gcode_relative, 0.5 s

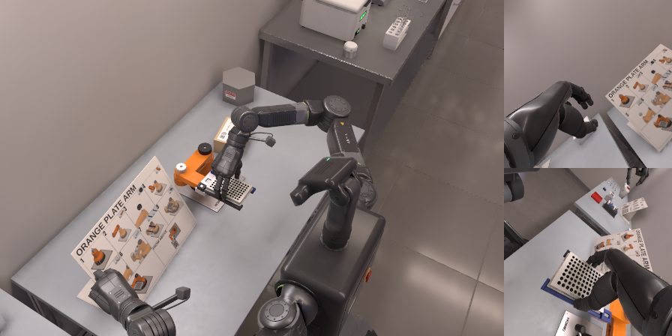R 403 -159 234, -1 -1 -100, -2 100 -1, 76, tips 15 2 125, 24 93 126, 6 94 125, -10 43 56, -22 41 51. L 400 369 372, 51 -14 -85, -82 22 -53, 30, tips 15 -24 124, 24 -69 126, 6 -69 125, -10 -40 66, -22 -40 59. Base. Camera -118 743 1423, 31 -62 -73, -86 -51 7

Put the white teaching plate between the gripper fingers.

T1 G91 G1 X-0.4 Y0.8 Z-1.0 A-0.2 B-1.6 C-1.0 S61.5
T1 M100 (thumb) -0.6 -4.5 0.0
T1 M100 (index) 0.1 2.4 -0.8
T1 M100 (middle) 0.1 2.5 0.7
